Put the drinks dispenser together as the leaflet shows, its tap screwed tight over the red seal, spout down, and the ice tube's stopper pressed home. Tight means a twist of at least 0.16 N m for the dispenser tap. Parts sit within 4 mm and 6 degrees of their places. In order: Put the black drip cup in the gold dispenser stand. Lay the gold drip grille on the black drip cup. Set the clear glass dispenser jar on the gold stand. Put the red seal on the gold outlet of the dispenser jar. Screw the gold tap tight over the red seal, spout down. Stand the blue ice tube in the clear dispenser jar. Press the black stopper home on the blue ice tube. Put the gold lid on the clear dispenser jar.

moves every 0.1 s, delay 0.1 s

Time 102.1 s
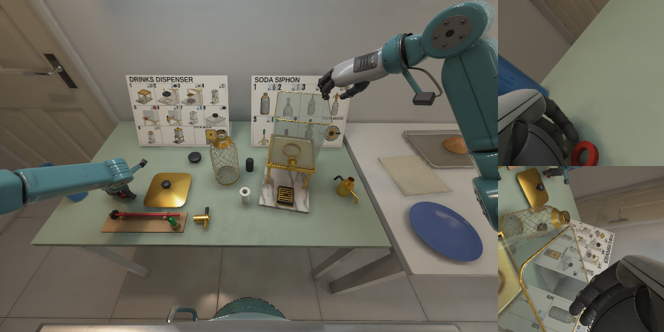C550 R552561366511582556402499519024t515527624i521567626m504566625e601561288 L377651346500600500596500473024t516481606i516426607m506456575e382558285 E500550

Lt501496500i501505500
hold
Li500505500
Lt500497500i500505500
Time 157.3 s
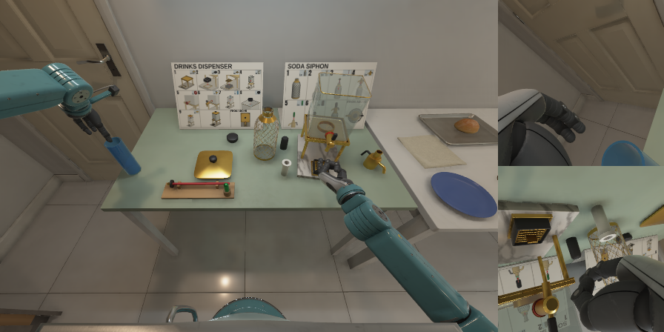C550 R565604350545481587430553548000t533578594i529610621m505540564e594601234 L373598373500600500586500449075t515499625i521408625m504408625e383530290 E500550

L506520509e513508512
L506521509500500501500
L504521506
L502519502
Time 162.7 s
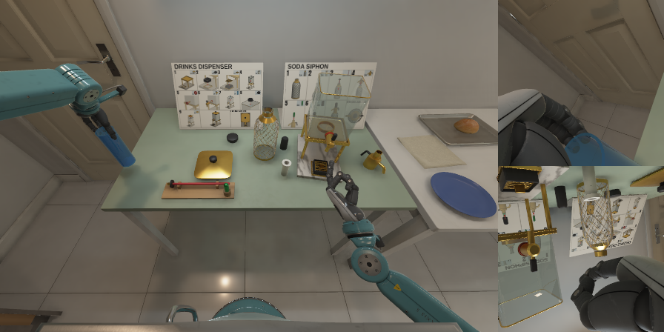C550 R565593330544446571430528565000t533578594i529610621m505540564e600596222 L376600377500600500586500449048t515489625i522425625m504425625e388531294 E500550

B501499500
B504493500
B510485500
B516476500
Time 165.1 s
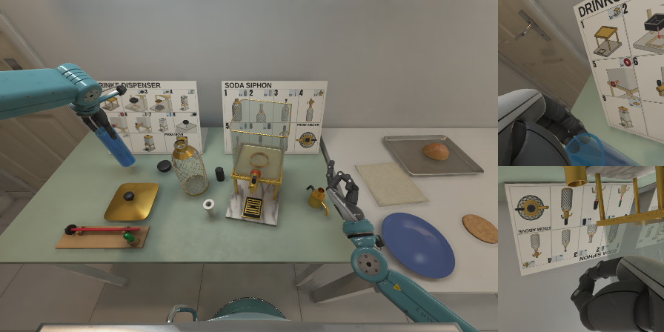C550 R565593330544445571430528565000t533578594i529610621m505540564e600596222 L376600377500600500586500449048t515489625i522425625m504425625e388531294 E500550

hold
L508489499500505500500
L518478498500510499500
L526466497500514499500
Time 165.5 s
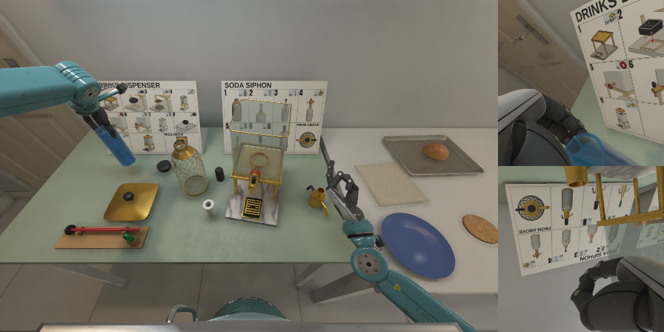C550 R565593330544445571430528565000t533578594i529610621m505540564e600596222 L378597377500600500584500445048t515489625i522425625m504425625e387530293 E500550

L530460496500517499500
L533457497500519499500t500479497i498515497m501509498
L534456497499519498500e497479491
L532456496499519498500e499479493
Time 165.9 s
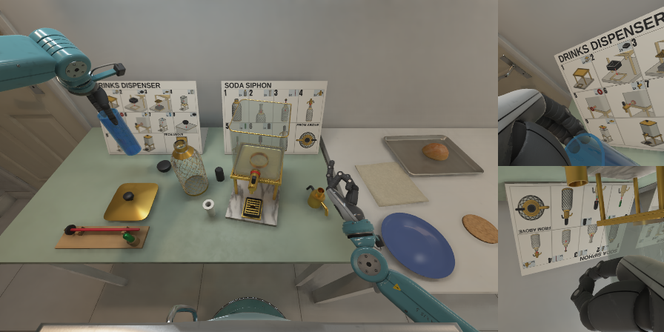C550 R565593330544445571430528565000t533578594i529610621m505540564e600596222 L391580375502600500567499426048t515489625i521426625m504425625e383522288 E500550

L532456496499519499500e500482493
L531457496500519499500e501484495
L531458496500519499500
L532458496500519498500
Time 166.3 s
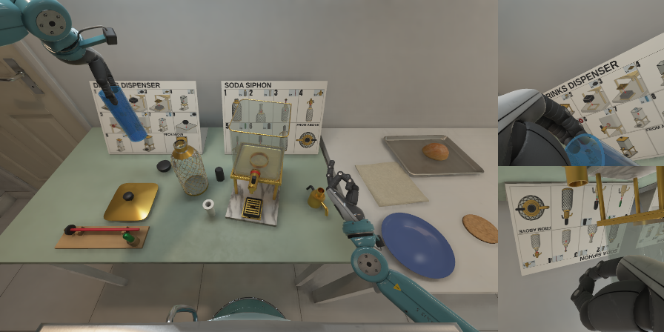C550 R565593330544445571430528565000t533578594i529610621m505540564e600596222 L405561374503600499543498410048t515489624i521426625m504426625e383514285 E500550

L533459496499519498500
L532458497499519499500
L532458497500519499500
L533457497500519498500e515484505
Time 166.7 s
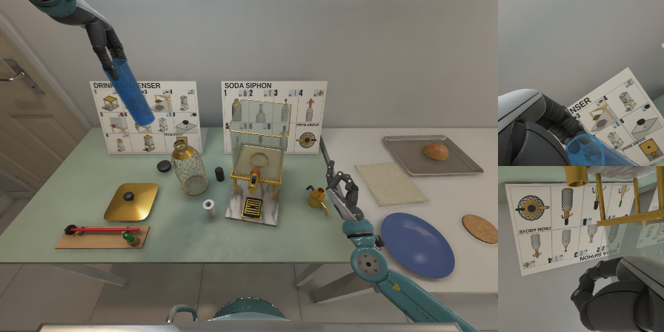C550 R565594330544445571430528565000t533578594i529610621m505540564e600596222 L419544372504600497516496401048t515489624i521426625m504426625e385509286 E500550

L534458497499519498500e519483506
L538463497500519499500e521486508
L542469496500520499500e522489510
L545475495500521499500e524492511
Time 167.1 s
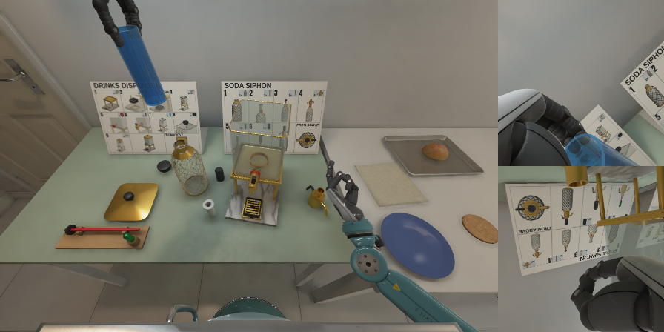C550 R565594330544445571430528565000t533578594i529610621m505540564e600596222 L434527370505600495487496401048t515489624i521426625m504426625e393502288 E500550

L548482495500522498500e526494513
L551492496499521498500e526498514
L553499496500520498500e526501514
L553505495500520499500e526504514
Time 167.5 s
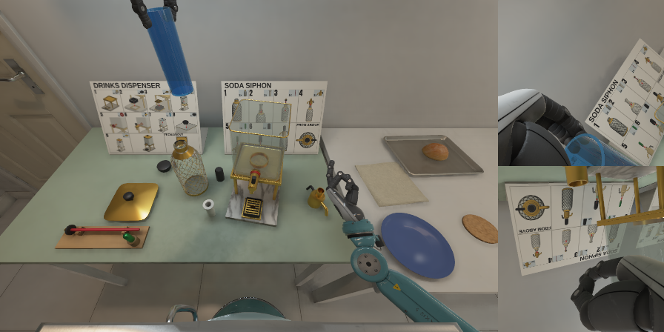C550 R565594330544445571430528565000t533578594i529610621m505540564e600596222 L456521368505600493456496410048t515489624i521426625m504426625e404500294 E500550

L553508495500519499500e528506514
L553507494500519498500e529505513
L551509494500519498500e532507513
L551508495500518499500e537507512
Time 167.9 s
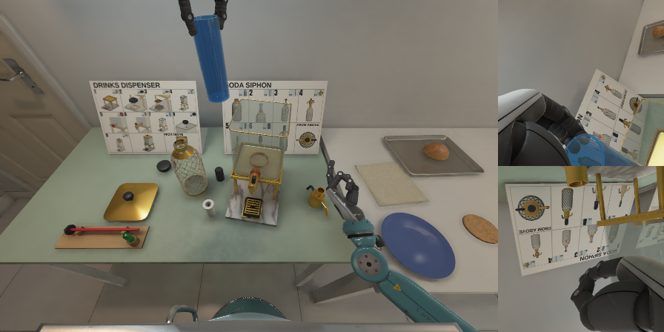C550 R565593330544445571430528565000t533578594i529610621m505540564e600596222 L478523365505600492432497427048t515489624i521426625m504426625e416502299 E500550

L550511495500518499500e541509511
L546516495500516499500e535511508
L538526496500513499500e525515508
L524533497500509499500e507517507
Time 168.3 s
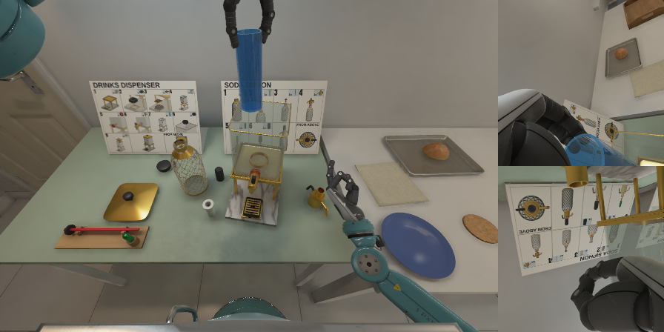C550 R565593330544445571430528565000t533578594i529610621m505540564e600596222 L499529362503599490416498446048t515489624i521426625m504426625e432506304 E500550

L511541498
L503542499500501499500
L501543499
L501542499
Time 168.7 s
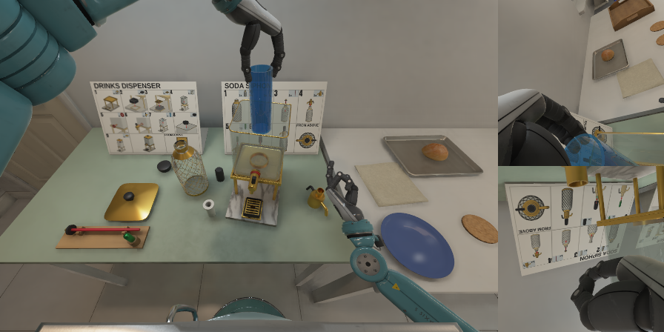C550 R565594330544445571430528565000t533578594i529610621m505540564e600596222 L504547362504599490413498451048t515489624i521426625m504426625e432514307 E500550

L501542500e490517503
L500542500
L499540500
L499533500
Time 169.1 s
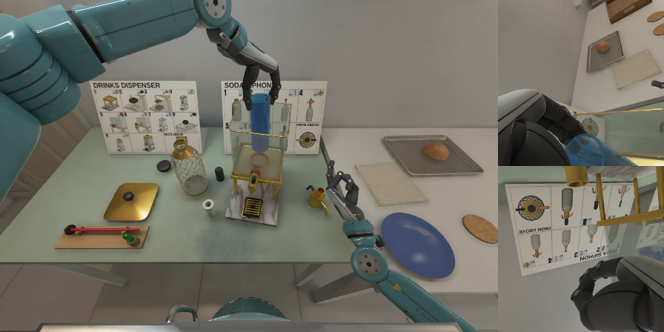C550 R565593330544445571430528565000t533578594i529610621m505540564e600596222 L504565361504599490413499451048t515489624i521426625m504426625e427522309 E500550

L500524501
L500512501
hold
hold
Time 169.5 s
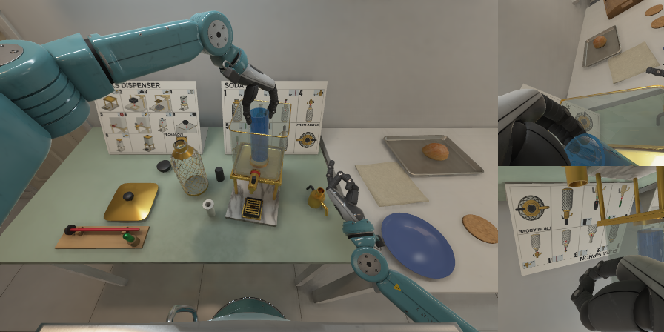C550 R565593330544445571430528565000t533578594i529610621m505540564e600596222 L504574362504599490413499451048t515489624i521426625m504426625e426528309 E500550

hold
hold
hold
L499499499
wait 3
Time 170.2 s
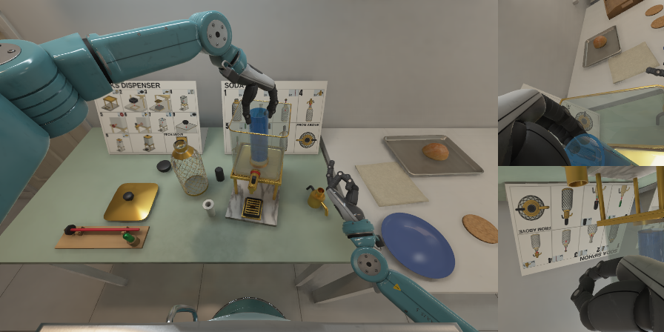C550 R565593330544445571430528565000t533578594i529610621m505540564e600596222 L503574362504599490413499451048t515489624i521426625m504426625e426528309 E500550

L501503501
L502507502499500500500
L502507502
L501505501
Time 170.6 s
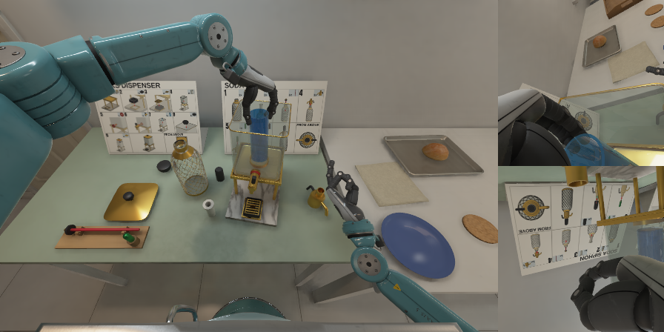C550 R565593330544445571430528565000t533578594i529610621m505540564e600596222 L504575362504599490413498451048t515489624i521426625m504426625e427529310 E500550

L500504500
L500504500
L499502502
L498501503
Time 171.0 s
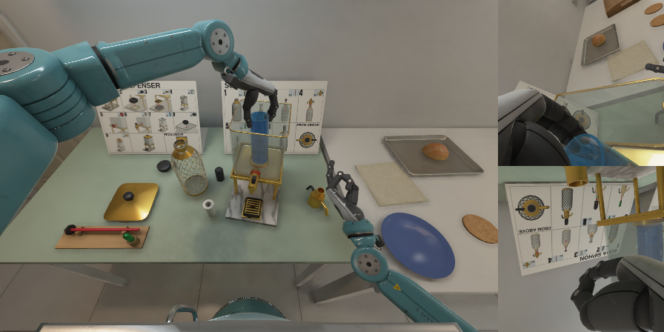C550 R565593330544445571430528565000t533578594i529610621m505540564e600596222 L504577362504599489413498451048t515489624i521426625m504426625e427530310 E500550

L498500504
L499501503
L502502498503500502500
L504502493505500503500
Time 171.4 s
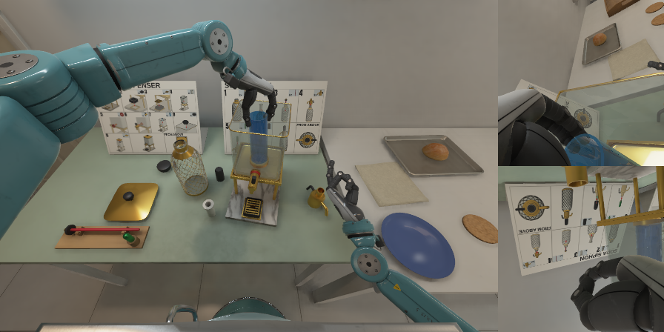C550 R565593330544445571430528565000t533578594i529610621m505540564e600596222 L503578364504599489413498451048t515489624i521426625m504426625e428531310 E500550

L506502490507500504500e495488498
L505503490507500504500e496488498
L503503494e498494499
L501503498
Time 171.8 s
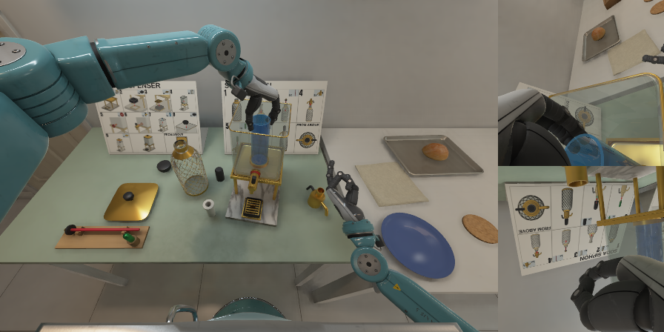C550 R565594330544445571430528565000t533578594i529610621m505540564e600596222 L505579360499600498413498451048t515489624i521426625m504426625e426527309 E500550

L501504499
L501504499
hold
hold
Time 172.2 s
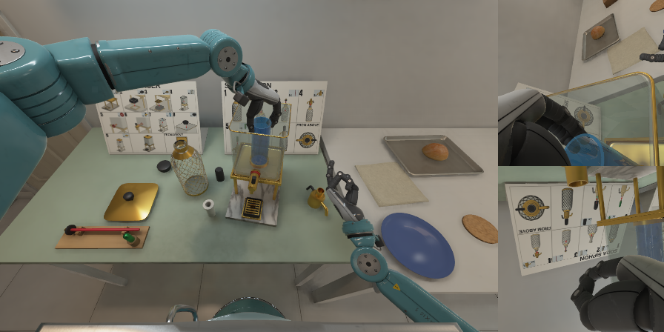C550 R565593330544445571430528565000t533578594i529610621m505540564e600596222 L506581360498600499413498451048t515489624i521426625m504426625e426527309 E500550

hold
Lt501484498i500510498m501506498
Lt500494500i500503500m500502500
Lt500501500i500499500m500499500
Lt500501500i499499500m500498500
Lt500501500i499498500m500498500
Lt500502500i500498500m500498500
L500501500t500505500i500493500m500493500
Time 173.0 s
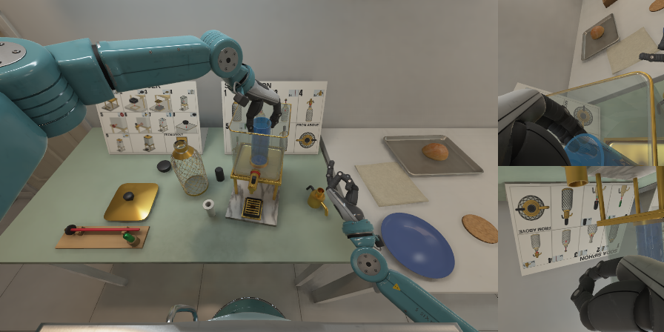C550 R565594330544445571430528565000t533578594i529610621m505540564e600596222 L506581360498600499413498451053t515492624i520424626m504423625e426528309 E500550

Lt500509500i500486500m500486500
Lt500506500i500488500
Lt500501500
Lt500498500i501498500m500498500
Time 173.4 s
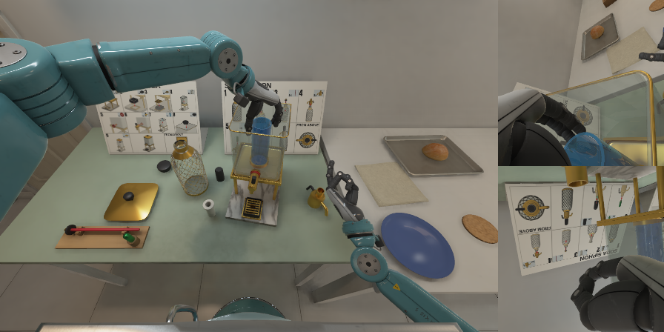C550 R565593330544445571430528565000t533578594i529610621m505540564e600596222 L506581360498600499413498451074t515499625i520410626m504410625e426528309 E500550

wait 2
L500496500
L500490500
L500479500
L500469500
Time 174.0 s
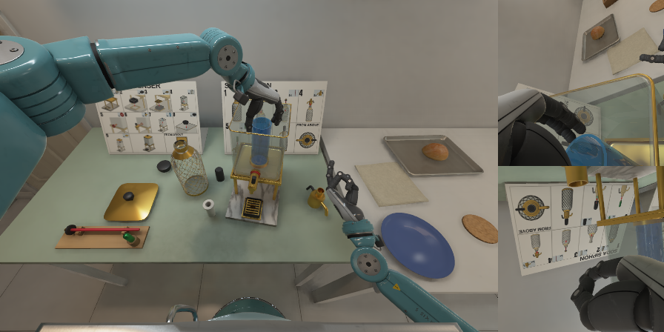C550 R565593330544445571430528565000t533578594i529610621m505540564e600596222 L506579360498600499413498451073t515498625i521409626m504410625e426527309 E500550

L499462500
L495462499500499500500e498480496
L477472499500497500500e482481493
L459483498500494500500
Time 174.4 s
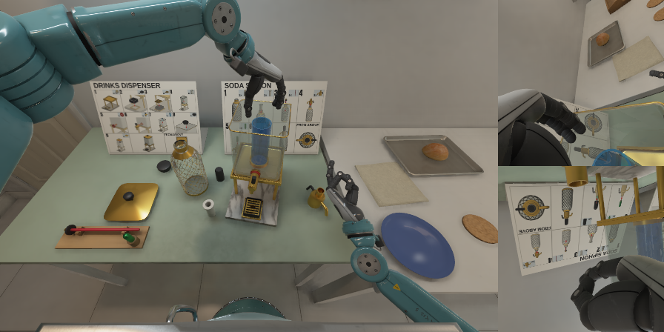C550 R565593330544445571430528565000t533578594i529610621m505540564e600596222 L505564359498600499413498450073t515497625i521409626m504410625e425520308 E500550

L446492498500492500500
L443499497500491500500
L442500497500491500500e453499480
L442501496499491500500e456501478
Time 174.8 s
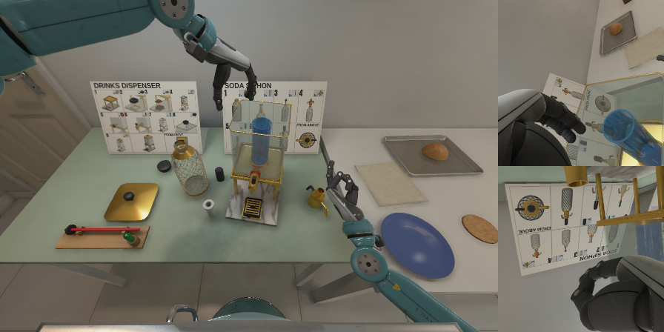C550 R565594330544445571430528565000t533578594i529610621m505540564e600596222 L484560359499600500419499441073t515497625i521409626m504410625e408517303 E500550

L443504497499491500500e461502477
L444509501500490500500i500499500m500499500
L448515505500490500500
L452522506500490500500
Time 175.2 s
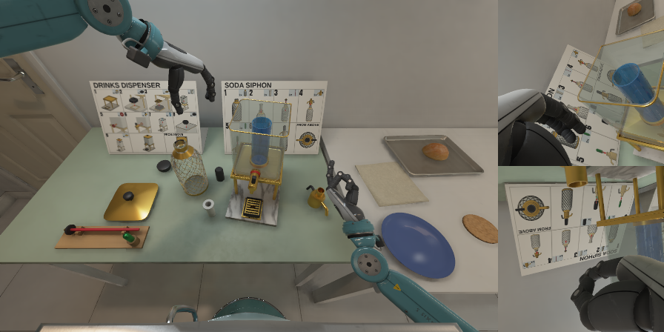C550 R565593330544445571430528565000t533578594i529610621m505540564e600596222 L460561358499600500428499430073t515497625i521409626m504409625e390518293 E500550

L457532508500490501500
L462539511500491501500t500501500
L465542514500491500500e492516496
L467543516500491500500e495515497
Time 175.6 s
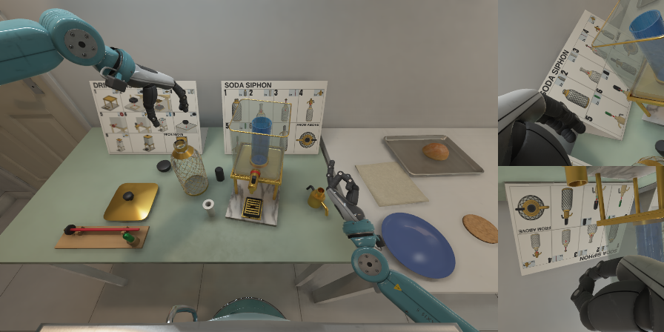C550 R565593330544445571430528565000t533578594i529610621m505540564e600596222 L441574362499600500439499421074t515498625i521409626m504409625e381525287 E500550

L468544516500491500500e497517499
L470545514501491500500m500499500e499519501
L470547514501491500500e501520503
L471544515501491500500
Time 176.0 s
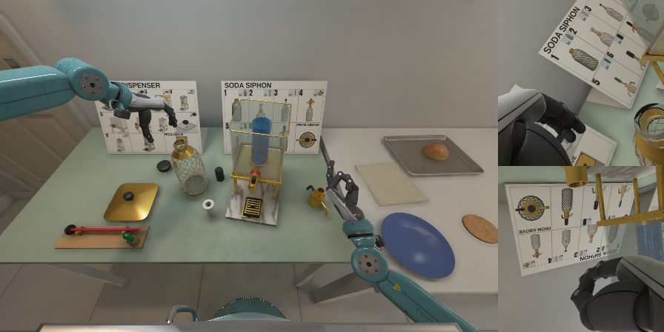C550 R565593330544445571430528565000t533578594i529610621m505540564e600596222 L427594369500600499450499413074t515498625i521409626m504409625e379533287 E500550

L471545514500491500500
L470545514500491500500i500499500
L470546515501491500500
L471544515501491501500
